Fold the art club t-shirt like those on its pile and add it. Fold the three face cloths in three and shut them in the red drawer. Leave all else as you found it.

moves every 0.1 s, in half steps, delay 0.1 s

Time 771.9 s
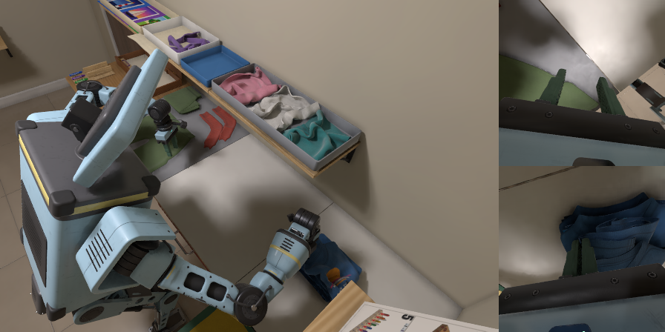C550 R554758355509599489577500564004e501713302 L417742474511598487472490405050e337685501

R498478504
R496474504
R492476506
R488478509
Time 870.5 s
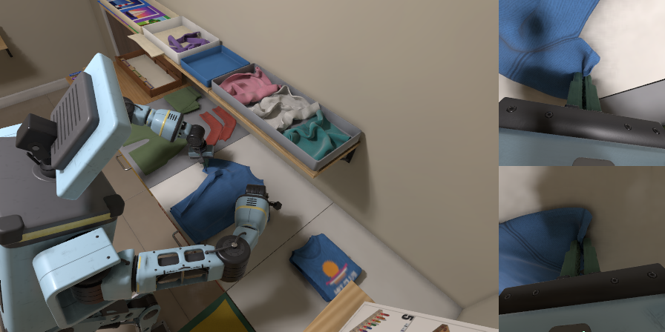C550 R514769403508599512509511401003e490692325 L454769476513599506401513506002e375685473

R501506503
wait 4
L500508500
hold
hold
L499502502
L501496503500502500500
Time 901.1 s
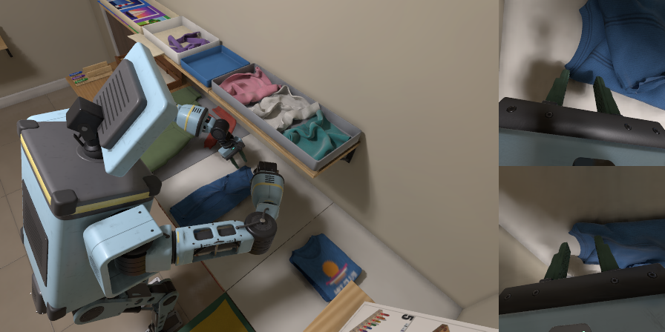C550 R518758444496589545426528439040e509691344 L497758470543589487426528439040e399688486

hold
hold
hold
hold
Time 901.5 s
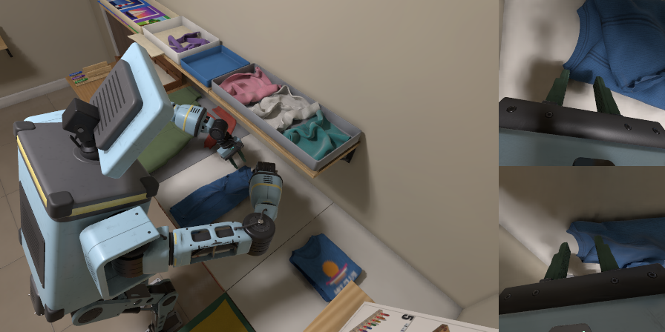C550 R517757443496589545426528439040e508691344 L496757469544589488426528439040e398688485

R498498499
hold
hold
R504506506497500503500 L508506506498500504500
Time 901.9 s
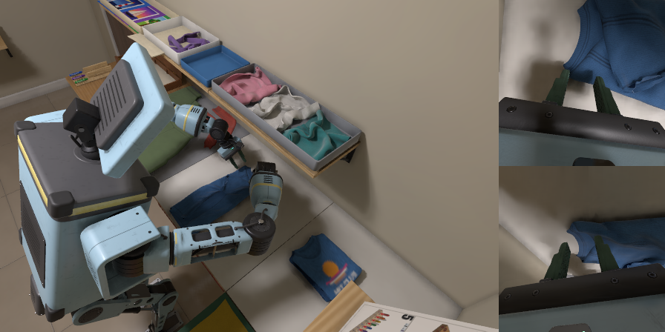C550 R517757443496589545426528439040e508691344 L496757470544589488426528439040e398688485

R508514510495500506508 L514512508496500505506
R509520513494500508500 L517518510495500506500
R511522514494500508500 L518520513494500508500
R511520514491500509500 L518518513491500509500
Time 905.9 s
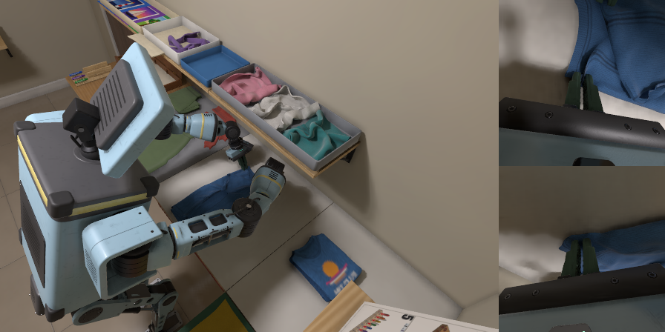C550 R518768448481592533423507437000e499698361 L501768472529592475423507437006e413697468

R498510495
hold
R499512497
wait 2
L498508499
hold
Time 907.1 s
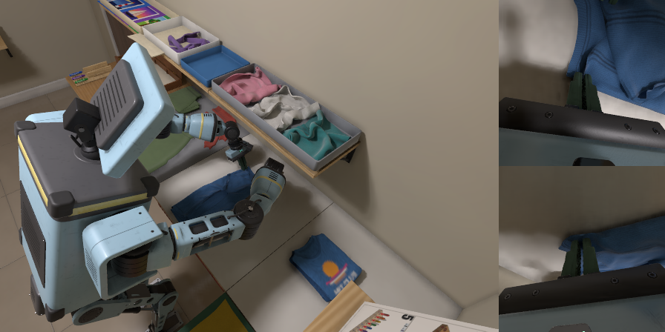C550 R517767447481592534420505440013e500697359 L501768471529592476423508437003e412697470

R506488496497522507500
R506492496497524507500
R509502495493526510500
R510510498492526512500
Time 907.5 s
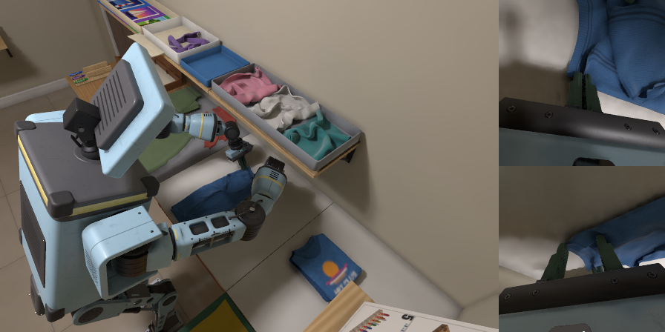C550 R518764446483592534411500454046e501696357 L501768471529592476423508437003e412697470

R510518498492524512500
R510518498493520510500
R504512500495512506500
R502506501
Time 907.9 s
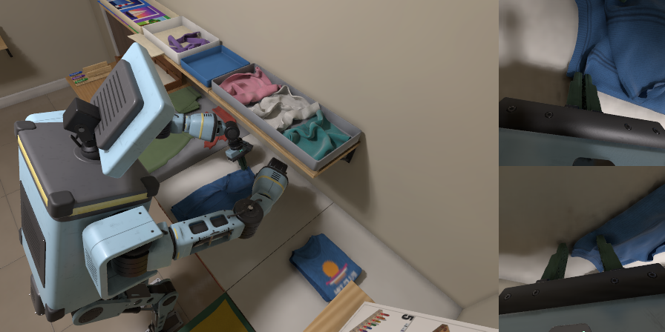C550 R520767446480593532405490471046e499697360 L501768471529593476423508437003e412697470

hold
hold
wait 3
R502502501
hold
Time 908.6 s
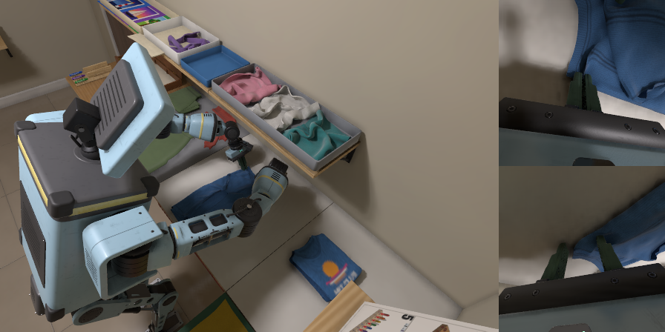C550 R521768446480593531404489473046e499698361 L501768471529592476423508437003e412697470

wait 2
R500502500
R500506500
R500508500
R500510500
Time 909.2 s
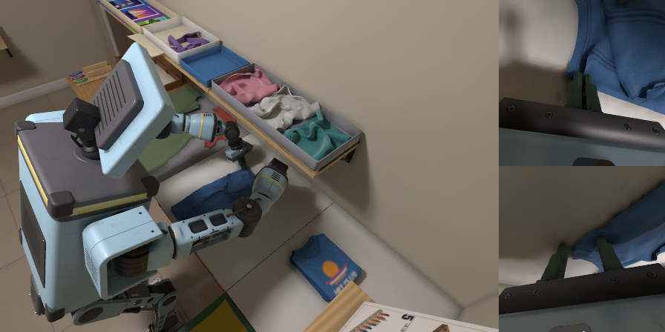C550 R521768446480593532404489473046e499698361 L501768471529592476423508437003e412697470

hold
hold
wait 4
R500510500499500502494
R498508499
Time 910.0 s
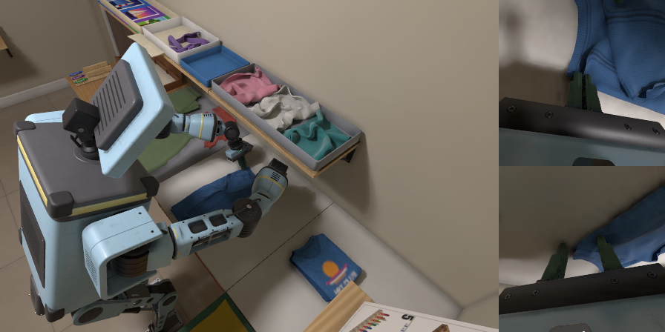C550 R521768446481593532404489473046e499698361 L501768471529592476423508437003e412697469

R494508499499500502493
R492508499
R492508499499500502494
R492508499
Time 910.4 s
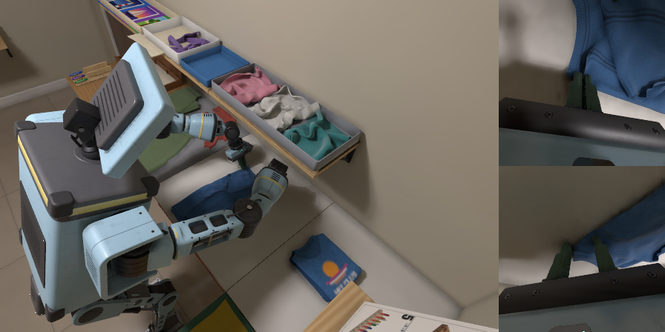C550 R521768446481593532404490473035e499698361 L501768471529593476423508437003e412697470

R492508499499500502493
R492508499
R494508499499498502494
R495510498
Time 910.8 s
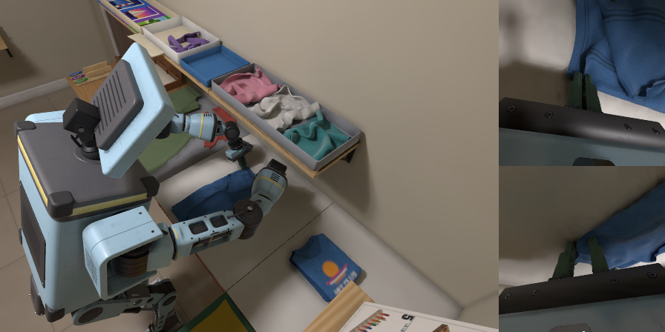C550 R520768445481593532404490474023e499698360 L501768471529593476423508437003e412697469

R496508498499500502494
R496508498
R496510498498500499496
hold
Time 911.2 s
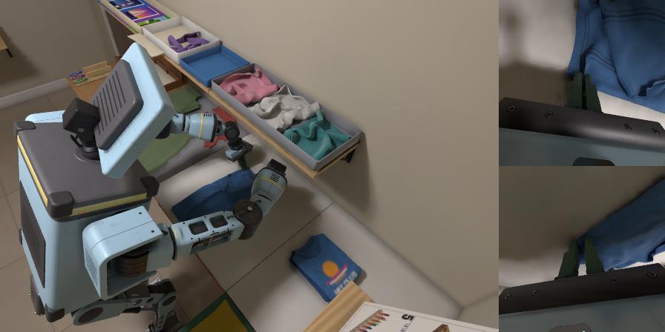C550 R519768445480593532404488473011e499699360 L501768471529592476423508437003e412697469

R497510497498500499495
R497508497
R499508497500500500500
R498510499
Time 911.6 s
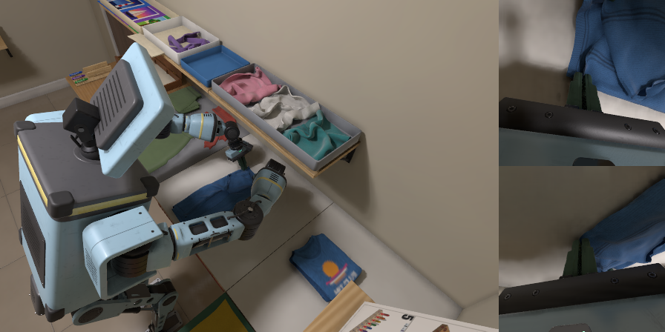C550 R518768445480593532404489473003e500698359 L501768471529592476423508437003e412697469

hold
hold
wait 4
R499502497502498496500 L497500501500500500500
R497494497502498495500 L496492498502500496500
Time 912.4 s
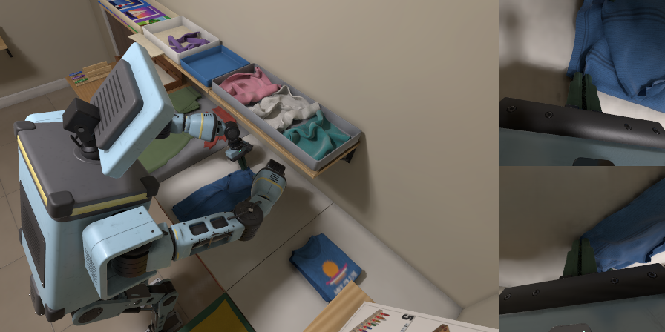C550 R518768445480593532404489473003e500699359 L501768471529592476423508437003e412697469

R495482496506496492500 L493480497504500495500
R494472495508494488500 L489470495505502494500
R491468491510494487500 L484466491507502490500
R485468489510492487500 L480466486509500489500
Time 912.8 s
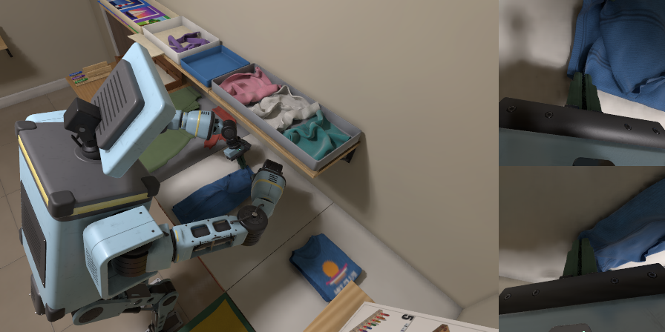C550 R517765444485592535405496470002e503697353 L499764470532592478423512437003e407694476

R482468485511490485500 L476468480509500489500
R478468481509490484500 L471468476510500487500
R475474478509492484500 L468472474509500489500e462470535
R474476480511492485500e515482458 L468474474507500490500e468472527
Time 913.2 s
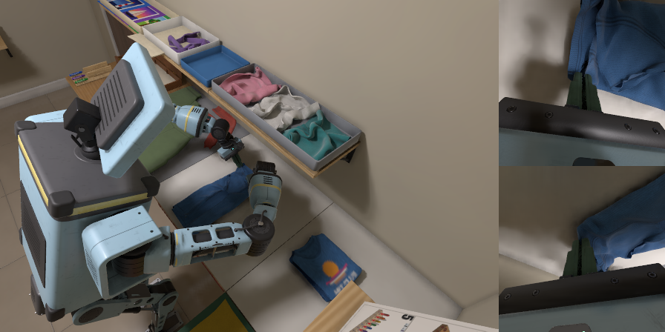C550 R513758441493591541407509464002e508694343 L494757467541590485425524439003e397689485

R471476478508490486500 L469478473506500492500
R470476475506490487500 L469480471505500494500
R468482474506490487500 L467482472505502494500
R468480474506490487500 L466478474505502494500
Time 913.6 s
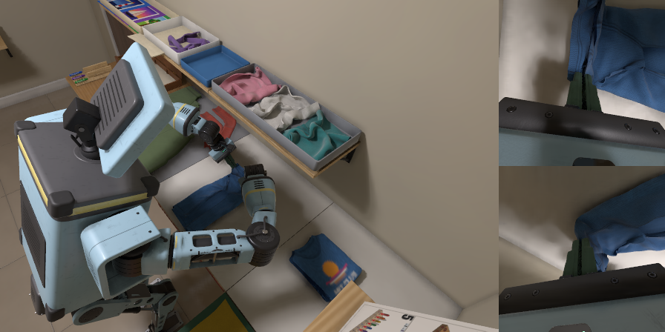C550 R507752436499588547411521459002e510690334 L487751461547588490427532440003e391684491

R467480472505490489500 L466482474505500494500
R466482469505490489500 L465486471505500494500
R466488469503488488500 L465492471504500495500e482494510
R465492471503488488500 L465494471503500497500e485494509
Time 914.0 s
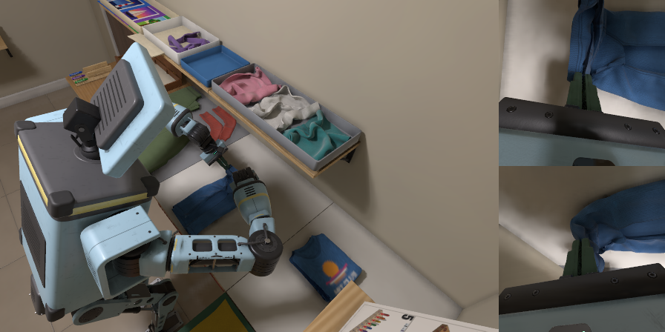C550 R499748430504586551417531454002e511688327 L480747455551586493428539442003e385683494

R467492472502490490500 L465496471e486500507
R465494471502490490500 L464496468501500498500e487504505
R463496470501488492500 L465498471502500496500e487504505
R461500469500488491500 L463500470
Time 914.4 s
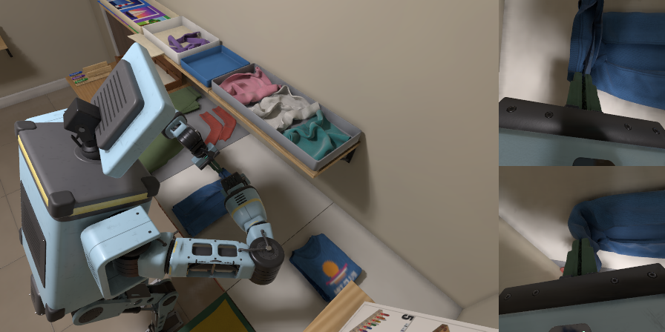C550 R492746424507584553424539448002e512688322 L472746448553585495429541442003e382683495

R466498474500490491500e500494489 L465500471
R472498479501492494500 L471498476503500499500
R480498482500492496500 L478500481
R483500484500494496500 L484500486
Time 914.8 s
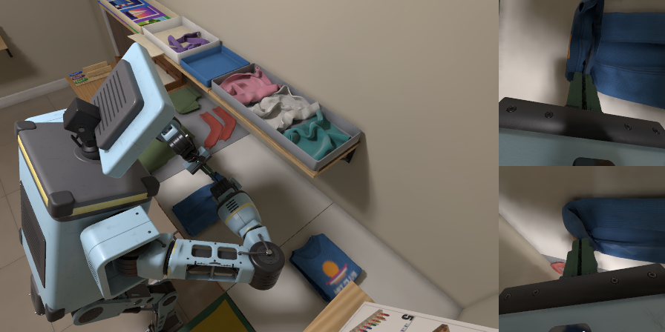C550 R485745418508584554431544443002e512687318 L465745442554584496430543443003e380684496

R491500491
R496500498
hold
L501500498
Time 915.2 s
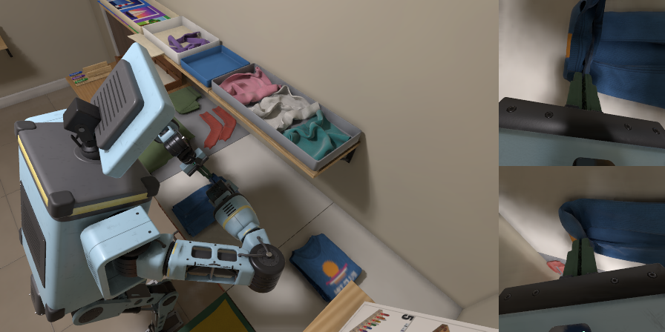C550 R482745416508584554433545441002e512688317 L462746440554584496430543443003e379684496

hold
B493500500
B479500500
B463500500
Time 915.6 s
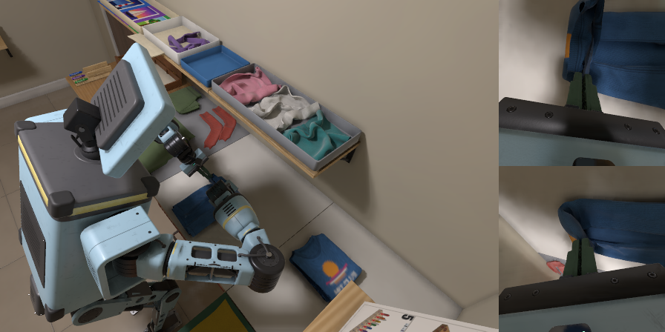C550 R482746415508584554433544441002e511688317 L462746440554584496430543443003e379684496

B452500500
B447500500
B451500500
B461500500
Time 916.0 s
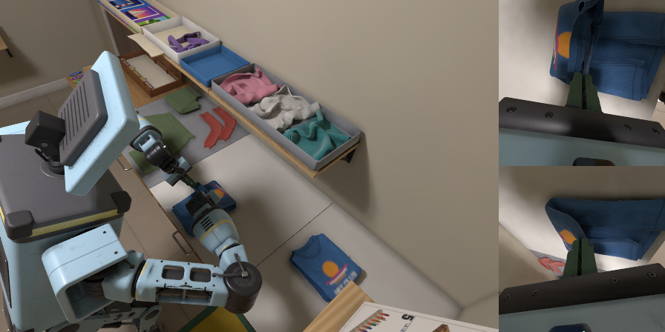C550 R465745401508583555433545441002e497688305 L445745426555584496430543443003e365684484

B477500500
hold
hold
hold
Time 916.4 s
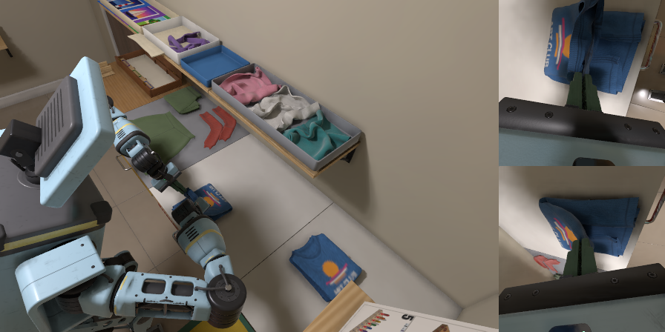C550 R458745396508583555433545441002e487688297 L438745420555584497430543443003e355684476

hold
hold
hold
hold
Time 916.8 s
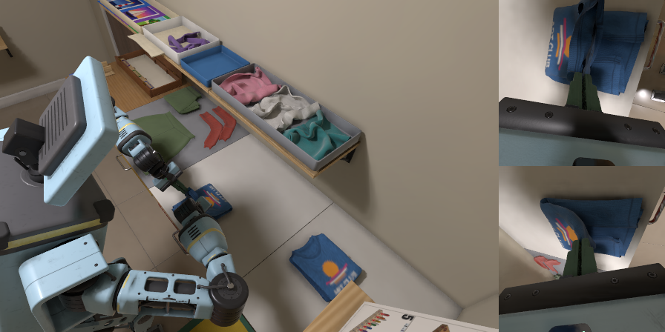C550 R459745396508583554433545441002e488688298 L439745421554584496430543443003e356684477

R495506496501498498500 L495506496501500498500
R489510491502496495500 L489508491
R485516489501494492500 L482514485503500497500
R483520488502492490500 L480518482504500495500
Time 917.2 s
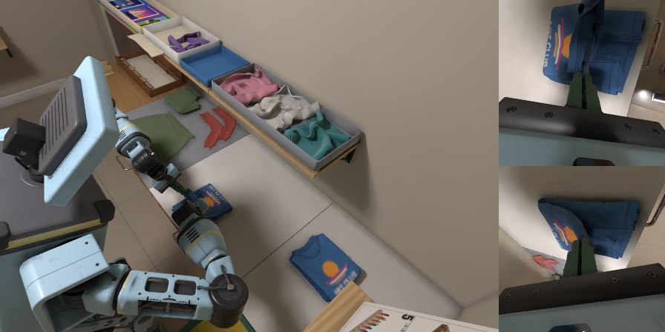C550 R457747395509583555435547440002e488689297 L437747419555583497430544444003e356685477

R484526486502490490500 L480522482504500495500
R484526486502490490500 L481522485504500495500
R486526487502492490500 L481524485504500495500
R486526487503494493500 L482526485502500495500
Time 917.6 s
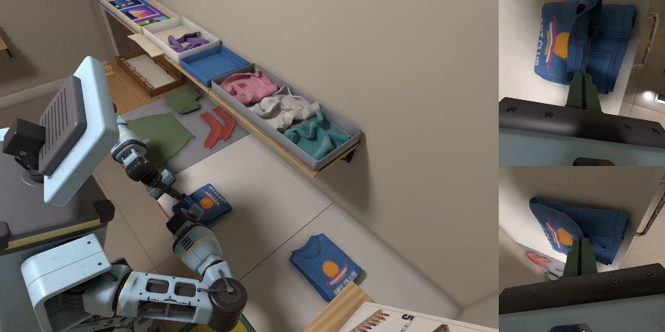C550 R454752392511581557443553436002e487692296 L433751416558581500432548445003e355690476

R488526488503494493500 L483528488502500495500
R490524489501494492500 L484528491504500495500
R491524491501496492500 L488524492
R492518494502496495500 L492518494502500496500
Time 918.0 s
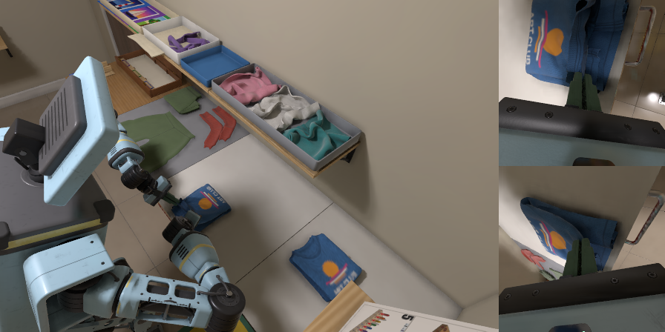C550 R451758390513579559449557435002e486697294 L429757413561579502434552446003e353697475

R495510496 L495510498
L496504498
hold
hold
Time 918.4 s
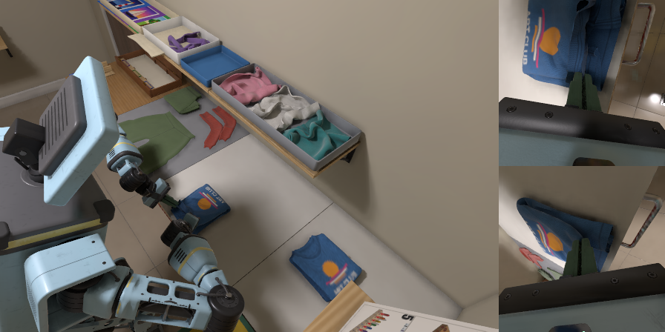C550 R450759389514579560451558435002e485699294 L428759413562578502434553446003e353699474

R500502500 L500502500
R500502500500500500514 L500504500502500501514
R498504499500500500506 L498504499502500501505
R499504497 L498504499500500500507
R497504497 L496504498e502496501
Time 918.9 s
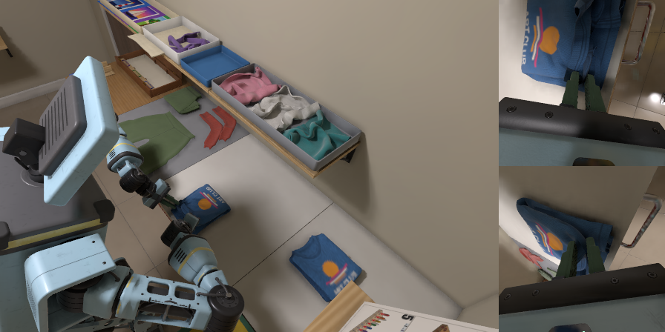C550 R450760389514579560451558435013e485699294 L428760412562579502434553447017e353700474

R495502496501500498511 L495502498
R494500495 L495500496
R494500493500500500512 L494500495500500500512
R494500493 L492500494
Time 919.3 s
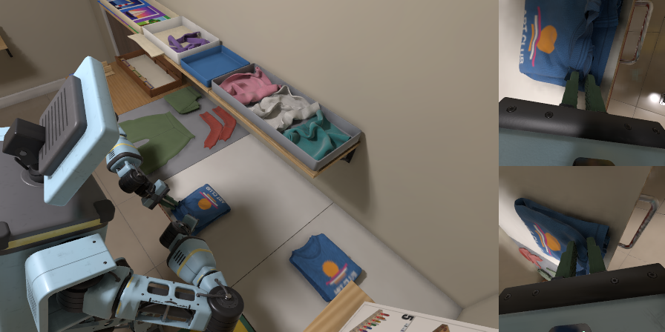C550 R449760388514578560451559435018e484700293 L427760412562579502434553447012e353699474

R494500493 L491498496
R495494491497500503500 L488494497497500503500
R497488488495500506500 L487488499494500508500
R499478487494500508500 L488480501494500508500
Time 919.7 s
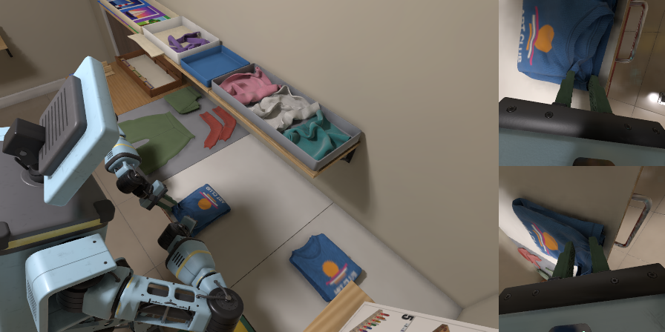C550 R448760386514579560451557435024e484699292 L425760411561579501434552446024e352699474

R503472484491500509506e509464491 L488474503494500508506
R505470485491500509500e509462489 L486472507491500509500
R507474485493500510500e507466485 L486472511491500509500
R514476484493500510500 L487474518491500509500
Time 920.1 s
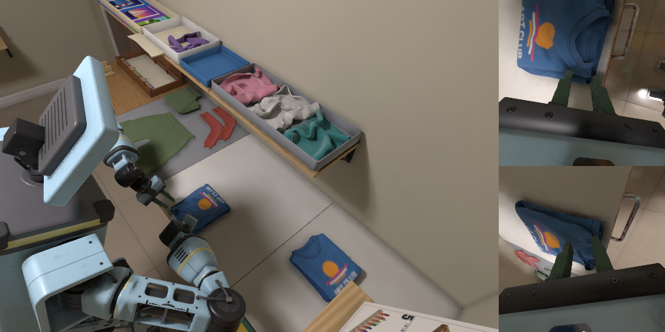C550 R449755383508583555447551432030e486693290 L423754412556583497431545444030e350694476

R518476484491500509500 L489474524491500509500
R522478486491500509500 L490478526493500510500
R525480487491500509500 L491482529493500510500
R525484489494500508500 L495486526494500508500
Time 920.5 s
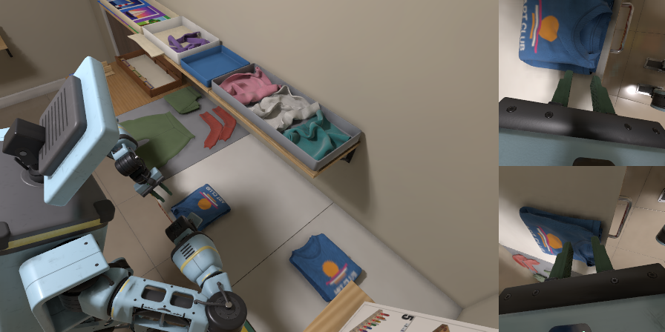C550 R452749380502586550444543429030e487686285 L420749416550586492428536441030e345687479

R519488491495500506500 L497488521495500506500
L500494511
R503498499
hold
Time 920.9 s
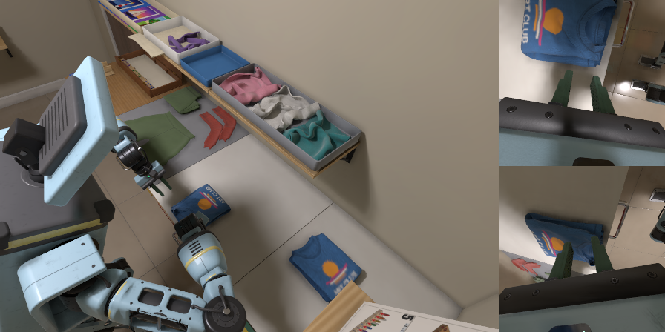C550 R456747378498588547442537428030e487683282 L419747421546588489426531440030e341683481

hold
hold
R509498513498502504500 L494496513499496502500
R518496528495506506505 L489492528498492504500
R525496546491508511500 L488488545499488506500
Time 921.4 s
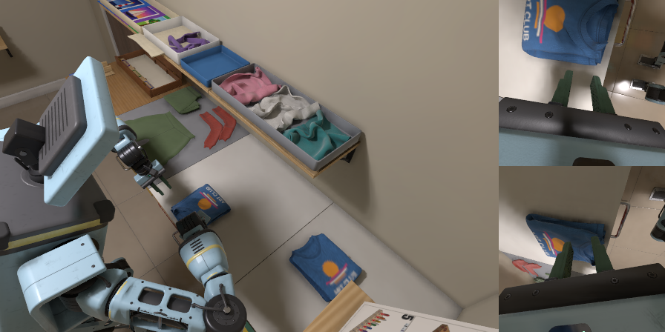C550 R458747380497589546440536428030e487682283 L418746422545589490427530438030e340683481

R530496560487512514503 L488488556498486510500e469476506
R529494566486514516500 L486486560498484510500e467474505
R527496563487512514500 L484488559498484510505e465478504
R525496562487510514500 L484490561498484510500
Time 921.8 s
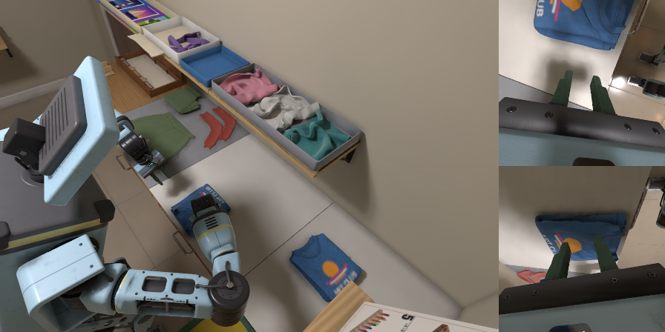C550 R463746392491592538431522431038e489681296 L415743434540591493433525430030e333678482

R523498561488508512505 L485494561498484510500
R519504564488506512500 L486498564500484511500
R516510567488504512505 L490498566502486510505
R511516567488502512500 L493500565502486510500
